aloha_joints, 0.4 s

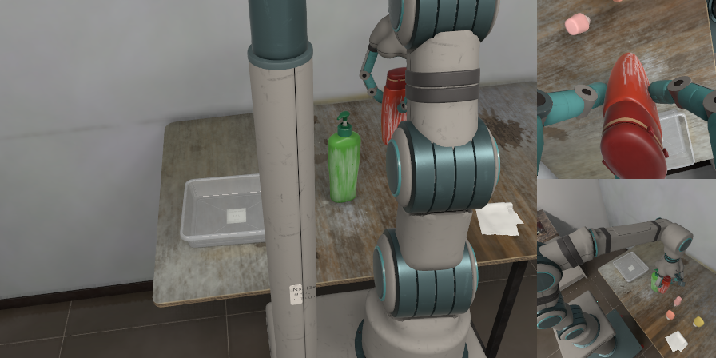R joints 5 0 11 96 0 73 -133, 503 -107 306, 0 1 -100, -62 79 0, 41, tips 0 -29 178, 29 18 178, -25 14 177. Camera -463 229 902, 78 -5 -62, -11 -99 -6
[0.082, 0.008, 0.190, 1.670, 0.006, 1.274, -2.320, 0.22, 0.000, -0.029, 0.178, 0.029, 0.018, 0.178, -0.025, 0.014, 0.177]

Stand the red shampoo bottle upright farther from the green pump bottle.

[0.106, 0.298, 0.160, 1.373, 0.001, 1.311, -2.342, 0.14, 0.000, -0.018, 0.174, 0.015, 0.005, 0.171, -0.016, 0.011, 0.173]
